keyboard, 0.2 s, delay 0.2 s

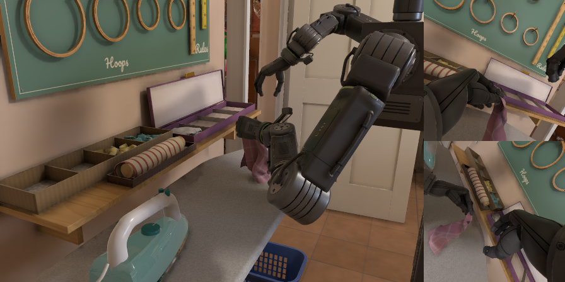R 183 212 1179, -7 98 16, -100 -6 -4, 33, tips 13 17 104, 18 62 105, 3 63 105, -11 63 102, -23 64 92. L 107 296 1115, 3 26 97, 95 29 -11, 0, tips 12 -37 105, 22 -39 105, 4 -41 106, -11 -38 102, -23 -40 92. Base. Camera 1366, 0 30 95, 100 0 0

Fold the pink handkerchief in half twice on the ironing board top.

R> d14 f9 w13 k5 j2 L> a5 r4 s6 k1 e6 j2
